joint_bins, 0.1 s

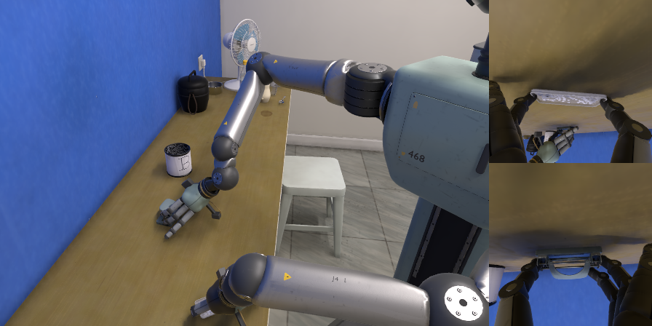R joints 84 86 -122 113 -33 -59 61, 448 -594 25, 44 -58 -68, 79 61 -1, 89, tips 0 -56 149, 23 104 128, 0 51 148, -23 34 148. L joints 66 -7 -81 55 -62 -3 -48, 519 -233 17, -9 -53 -85, 99 -17 0, 100, tips 0 57 145, 23 -103 129, 0 -61 147, -23 -103 129. Torso joints 679. Camera 795 233 724, -51 -69 -52, -80 60 1

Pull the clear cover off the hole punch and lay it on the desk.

128 128 128 128 128 128 128 149 128 119 128 128 128 128 128 138 128 128 140 129 128 128 128 128 128 128 128 173 128 128 128 128 128 128 128 128 128 128 128 128 128
